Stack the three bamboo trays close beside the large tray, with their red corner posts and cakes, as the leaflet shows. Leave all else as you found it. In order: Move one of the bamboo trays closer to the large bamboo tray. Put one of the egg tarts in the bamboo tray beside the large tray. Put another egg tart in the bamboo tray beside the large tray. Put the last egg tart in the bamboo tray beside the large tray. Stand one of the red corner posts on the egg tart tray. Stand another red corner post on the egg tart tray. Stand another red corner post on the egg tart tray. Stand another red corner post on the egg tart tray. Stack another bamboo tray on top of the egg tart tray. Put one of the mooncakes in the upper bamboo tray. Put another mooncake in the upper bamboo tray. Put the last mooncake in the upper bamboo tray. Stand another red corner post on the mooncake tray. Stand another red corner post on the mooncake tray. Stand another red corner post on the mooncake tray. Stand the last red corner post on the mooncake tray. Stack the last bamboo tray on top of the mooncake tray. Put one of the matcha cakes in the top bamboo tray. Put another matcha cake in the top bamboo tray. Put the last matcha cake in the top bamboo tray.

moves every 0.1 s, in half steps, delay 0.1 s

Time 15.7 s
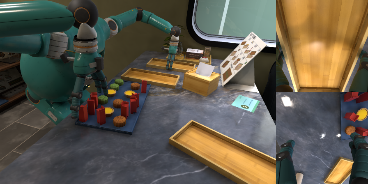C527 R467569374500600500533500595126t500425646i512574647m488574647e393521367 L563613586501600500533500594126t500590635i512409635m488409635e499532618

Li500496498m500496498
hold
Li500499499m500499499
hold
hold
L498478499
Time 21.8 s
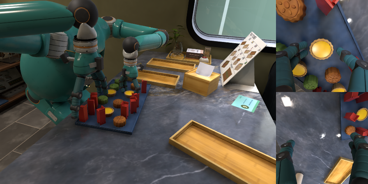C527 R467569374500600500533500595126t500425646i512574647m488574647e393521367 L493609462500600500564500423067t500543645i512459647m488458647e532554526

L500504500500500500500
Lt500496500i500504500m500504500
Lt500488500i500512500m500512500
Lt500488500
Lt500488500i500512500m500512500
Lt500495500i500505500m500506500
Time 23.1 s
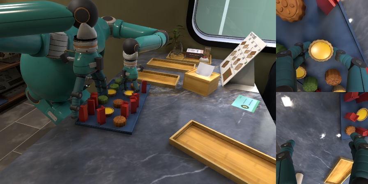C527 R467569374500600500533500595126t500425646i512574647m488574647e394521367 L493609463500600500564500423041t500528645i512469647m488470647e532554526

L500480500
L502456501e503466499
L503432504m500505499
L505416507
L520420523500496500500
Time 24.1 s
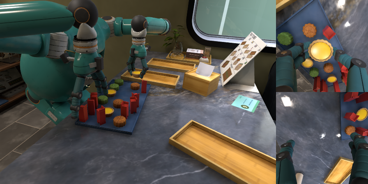C527 R467569374500600500533500595126t500425646i512574647m488574647e393521367 L505587478500600499571499429040t500528645i512469647m488471646e536541548

L559500574500486500500
L560500572500486500500
L560500572500488500500
L560498572501488498500
L561500575503486499500e475488586
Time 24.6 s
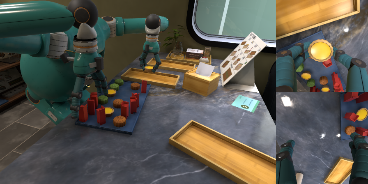C527 R467569374500600500533500595126t500425646i512574647m488574647e393521367 L521587498500600499579499438040t500528645i512470647m488471646e533541574

L562502573502486501500
L562502573500488500500
L561500575500488500500
L559500574501486498500
L557500573501486498500
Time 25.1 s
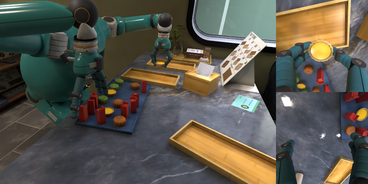C527 R467569374500600500533500595126t500425646i512574647m488574647e393521367 L538587519500600499586500449040t500528645i512470647m488471646e524538593

L558500572500488500500
L560498572500488500500
L560498572501486498500
L560500572501486498500
L562500573500488500500e478486522
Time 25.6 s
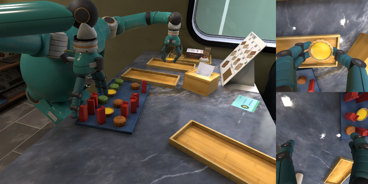C527 R467569374500600500533500595126t500425646i512574647m488574647e393521367 L552587537500600499591500459040t500528645i512470647m488471646e517536603

L563498576500488500500
L560498577501486498500
L558500576503486499500
L557500573501488498500
L557500573500488500500
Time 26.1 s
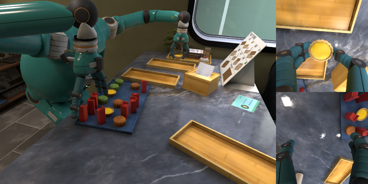C527 R467569374500600500533500595126t500425646i512574647m488574647e394522367 L570587559500600500596500471040t500528645i512470647m488471646e513534607

L560502572500486500500
L559514570501488498500
L545542554501490498500
L529570537
L514578516503496499500
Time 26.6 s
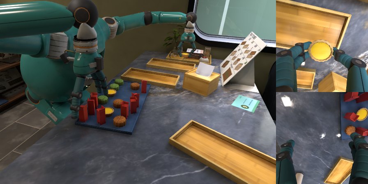C527 R467569374500600500533500595126t500425646i512574647m488574647e394522367 L584593577500600499598500482040t500528645i512470647m488471646e515539605

L504574504
L500558500
L499542502
L499522502
hold
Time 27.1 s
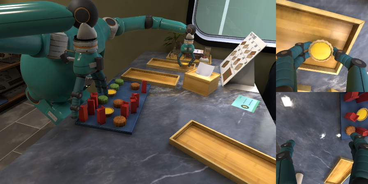C527 R467569374500600500533500595126t500425646i512574647m488574647e394522367 L585609578500600500599500483040t500528645i512470647m488471646e516543605

hold
hold
L500502500
L500506500t500496499i500505499m500503499
Lt500499500i500502500m500501500
Lt500501500i500499500m500499500
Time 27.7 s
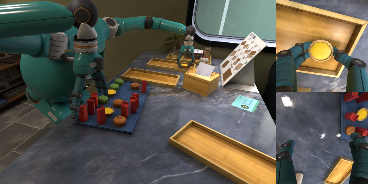C527 R467569374500600500533500595126t500425646i512574647m488574647e394522367 L585610578500600500599500483040t500528645i512470647m488471646e516544605

Lt500502500i500498500m500498500
Lt500503500i500496500m500496500
Lt500504500i500495500m500495500
Lt500511500i500488500m500490500
Li500488500
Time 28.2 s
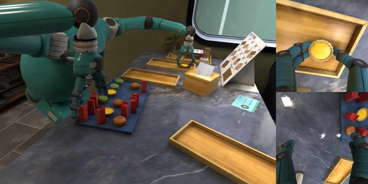C527 R467569374500600500533500595126t500425646i512574647m488574647e394522367 L585610578500600500599500483052t500534645i512464647m488465646e516544605

Lt500508500
hold
Li500499500
Li500501500
Li500502500
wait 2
L500478500
L500452500
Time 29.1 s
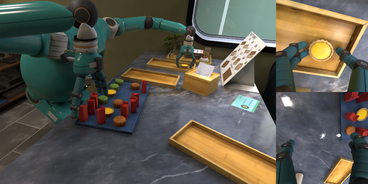C527 R467569374500600500533500595126t500425646i512574647m488574647e394522367 L585610578500600500599500483066t500542645i512457647m488459646e516543605

L500424500i500502500e496470503
L497410496497502501500
L483412485
L465426467500502500500
L447450449502504501500
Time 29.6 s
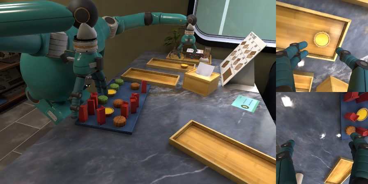C527 R467569374500600500533500595126t500425646i512574647m488574647e393521367 L582589576500600499598499482065t500542645i512459647m488459646e513535607

L436478437502506501500
L429494431499506502500
L428500433499504502500
L431500432499504502500
L429500431499506502500
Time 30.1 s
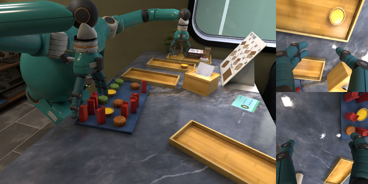C527 R467569374500600500533500595126t500425646i512574647m488574647e393521367 L565584559501600500597499477065t500542645i512459647m488459646e510533609

L430502434499506502500
L430504434497506501500e506494492
L428502433497506501500
L427500432
L428502430500504500500
